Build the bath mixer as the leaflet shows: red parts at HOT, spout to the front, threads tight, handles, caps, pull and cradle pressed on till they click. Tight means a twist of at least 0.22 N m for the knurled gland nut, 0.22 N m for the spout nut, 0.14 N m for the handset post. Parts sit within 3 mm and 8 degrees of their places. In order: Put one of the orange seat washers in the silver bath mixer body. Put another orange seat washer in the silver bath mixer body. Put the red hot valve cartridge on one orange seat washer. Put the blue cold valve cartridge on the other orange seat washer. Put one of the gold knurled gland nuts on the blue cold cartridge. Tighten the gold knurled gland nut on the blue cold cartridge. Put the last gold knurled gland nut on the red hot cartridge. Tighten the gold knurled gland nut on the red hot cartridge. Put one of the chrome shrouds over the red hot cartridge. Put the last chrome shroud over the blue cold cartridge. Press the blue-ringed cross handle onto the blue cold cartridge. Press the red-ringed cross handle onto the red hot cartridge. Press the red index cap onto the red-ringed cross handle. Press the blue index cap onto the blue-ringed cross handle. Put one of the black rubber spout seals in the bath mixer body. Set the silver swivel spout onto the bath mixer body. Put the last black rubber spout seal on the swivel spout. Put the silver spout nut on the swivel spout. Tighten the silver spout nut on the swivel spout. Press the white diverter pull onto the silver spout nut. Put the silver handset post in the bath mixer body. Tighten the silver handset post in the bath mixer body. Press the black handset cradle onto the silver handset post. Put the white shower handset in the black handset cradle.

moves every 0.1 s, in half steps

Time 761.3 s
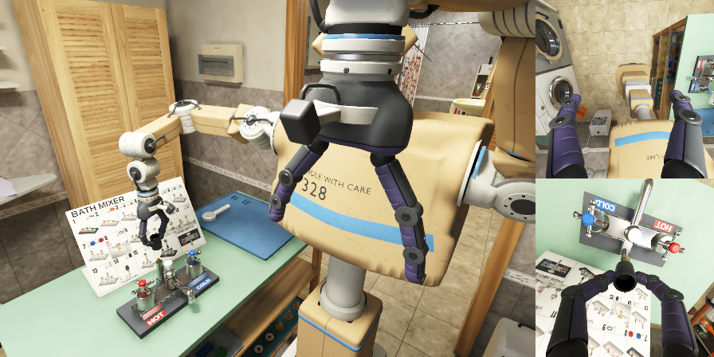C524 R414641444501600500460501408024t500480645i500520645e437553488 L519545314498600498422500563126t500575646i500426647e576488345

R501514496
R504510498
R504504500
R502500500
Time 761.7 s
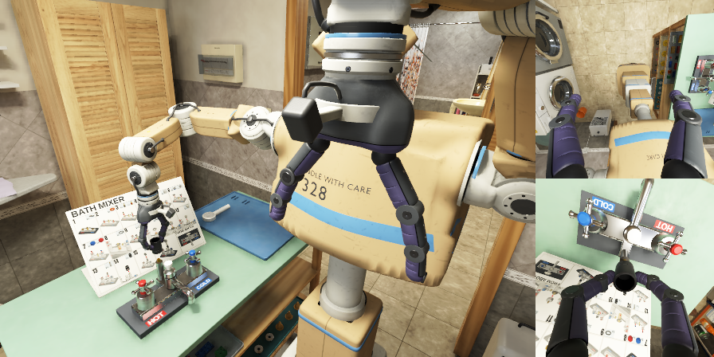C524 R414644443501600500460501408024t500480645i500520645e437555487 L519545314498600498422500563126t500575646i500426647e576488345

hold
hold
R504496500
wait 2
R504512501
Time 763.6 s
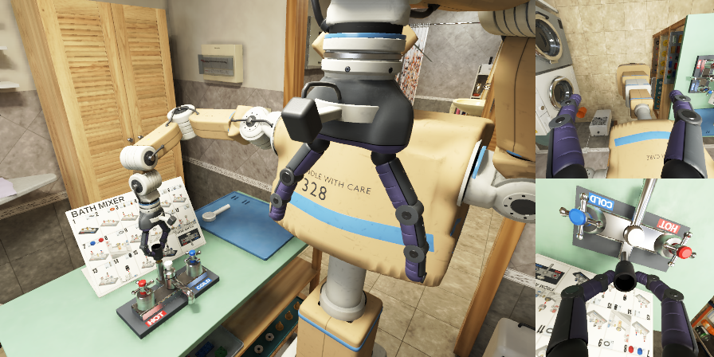C524 R414650443501600500460500408024t500480645i500520645e436558487 L519545314498600498422500563126t500575646i500426647e576488345

R502500500
R502504500
R502506500
R504508500
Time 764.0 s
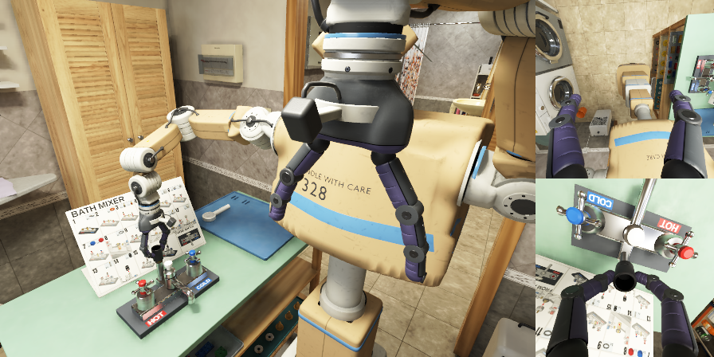C524 R414652443501600500460501409024t500479645i500520645e436558486 L519545314498600498422500563126t500575646i500426647e576488345

R504508500
R504508500
R502506500
R502508500
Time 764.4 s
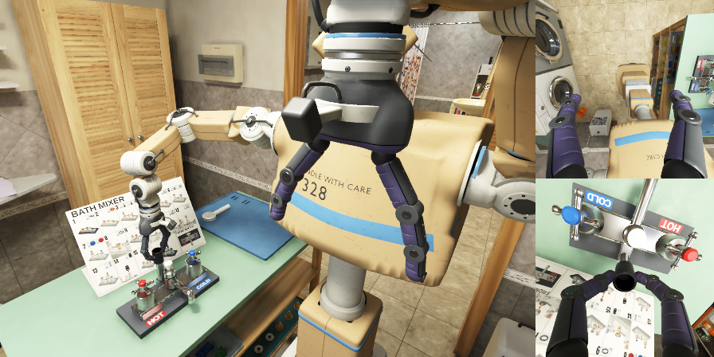C524 R414654443501600500460501408024t500479645i500520645e436560486 L519545314498600498422500563126t500575646i500426647e576488345

R502508500
hold
R502496500
hold
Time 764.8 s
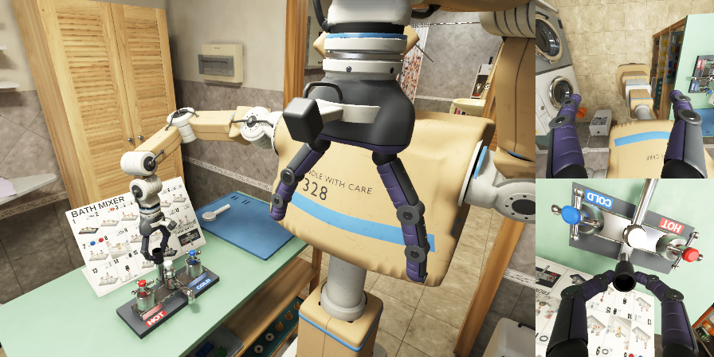C524 R414654443501600500460501408024t500479645i500520645e436560485 L519545314498600498422500563126t500575646i500426647e576488345

hold
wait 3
Rt500522491i500468484
Rt500509498i500487496
Rt500499500i500501500
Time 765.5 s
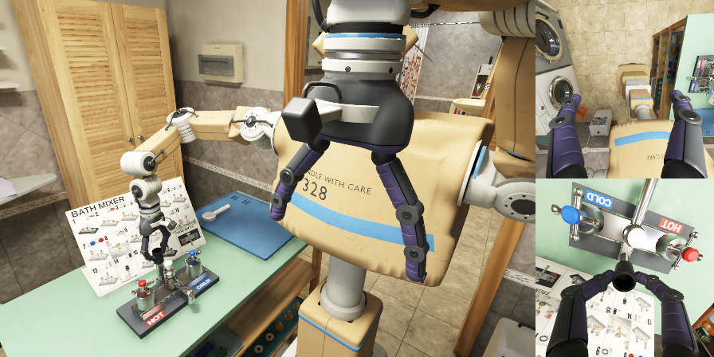C524 R414654443501600500460501408026t500478646i500520645e436560486 L519545314498600498422500563126t500575646i500426647e576488345

Rt500497500i500503500
Rt500496500i500504500
Rt500493500i500508501
R504498500t500494500
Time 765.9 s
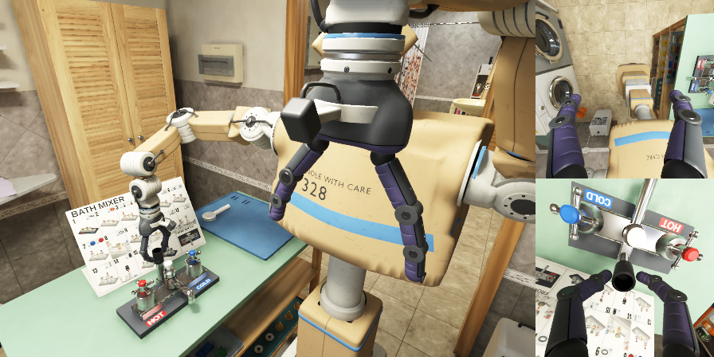C524 R414654443501600500460501408038t500472646i500526646e436560485 L519545314498600498422500563126t500575646i500426647e576488345

hold
Rt500499500
hold
R504494501i500501500
R502480502
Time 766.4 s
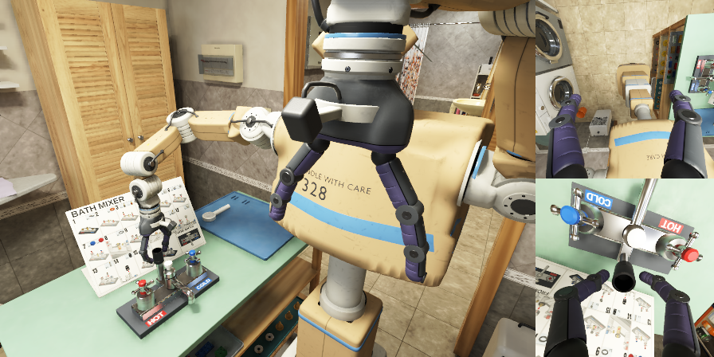C524 R414654443501600500460501408044t500469646i500529646e436560486 L519545314498600498422500563126t500575646i500426647e576488345

R502464504i500499500
R500446516500508500500t500501500i500500501
R498432532500520502500t500502500i500499500
R491432558499542504500t500505499i500493498
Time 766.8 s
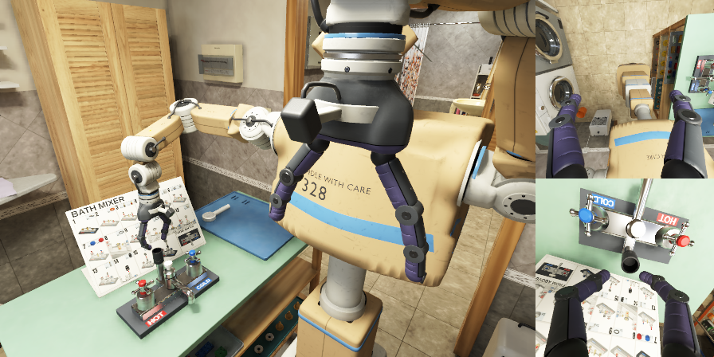C524 R413642448499600500450500413042t500471646i500529647e438553489 L519545314498600498422500563126t500575646i500426647e576488345

R486438578497562504500t500502501i500498500
R481440591495570505500t500504500i500493499
R481440591497570506500t500499501i500502501
R478440596499572506500
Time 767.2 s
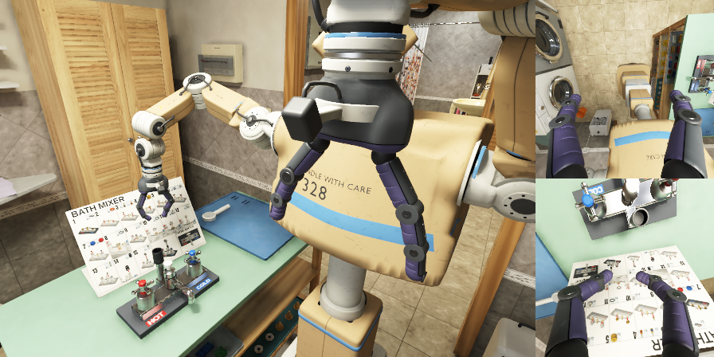C524 R408630467495600499414495449035t500473646i500525646e448535498 L519545314498600498422500563126t500575646i500426647e576488345

R477444594499572506500t500498500
R478450596499574508500
R480456597501574508500
R482464599503574508500
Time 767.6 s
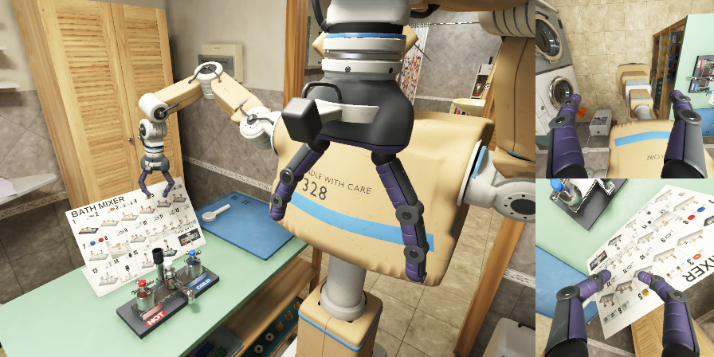C524 R403620488490599503401490502039t500472646i500527647e456527502 L519545314498600498422500563126t500575646i500426647e576488345

R482476597505574507500
R482484595505572507500
R483490587505568505500
R486494568505554505500
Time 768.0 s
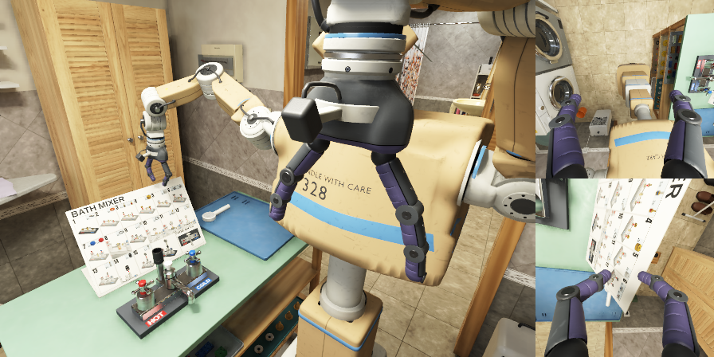C524 R399618508489599511415486550039t500472646i500527647e457527503 L519545314498600498422500563126t500575646i500426647e576488345

R492498545504534503500
R497498525504518501500
hold
hold
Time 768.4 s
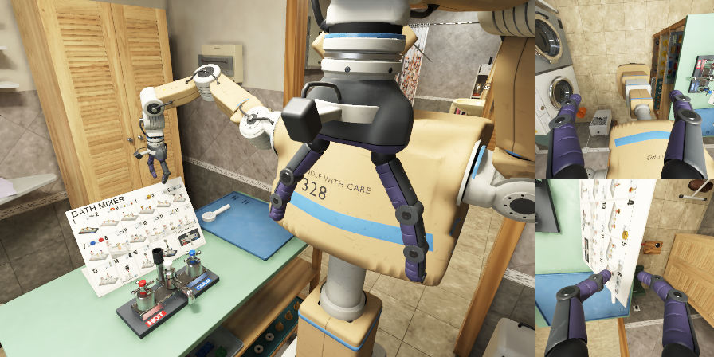C524 R397618512490599514422484560039t500472646i500527647e456529502 L519545314498600498422500563126t500575646i500426647e576488345

hold
hold
B494500500
B484500500
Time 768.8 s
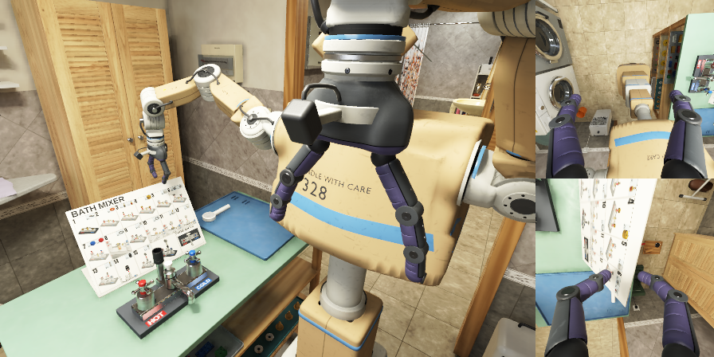C524 R398618513490598514421484560039t500472646i500527647e456529503 L519545315499600499422500563126t500575646i500426647e577488346

B472500501
R509496507 B459500501
B449499501
B443499501
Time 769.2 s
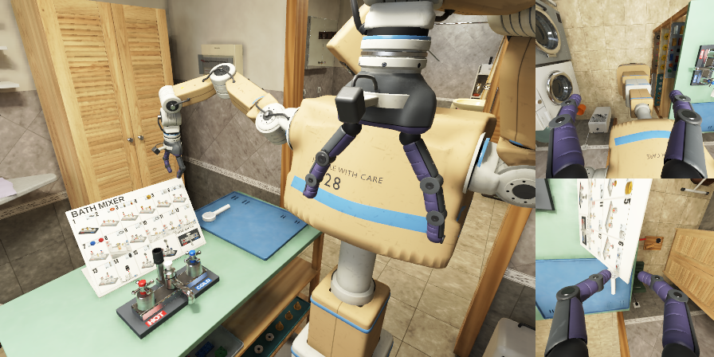C524 R410618528490599514421483559039t500472646i500527647e467529516 L532545330498600498422500562126t500575646i500426647e588487359

B438500501
B435500502
B436499502
B439499501
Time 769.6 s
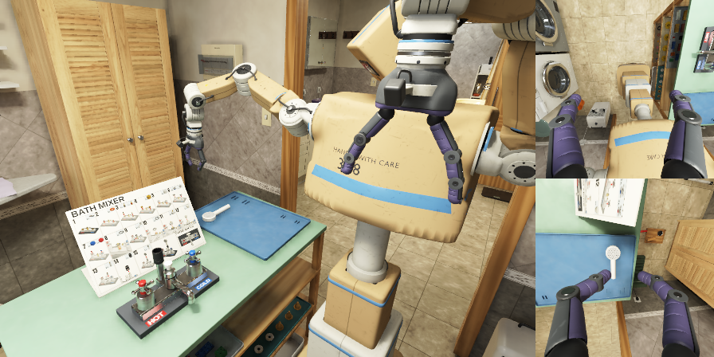C524 R426618548490599514421483559039t500472646i500527647e482529536 L549545351498600498422500562126t500575646i500426647e604488380

B444500501
B452500501
B464500500
B475500500
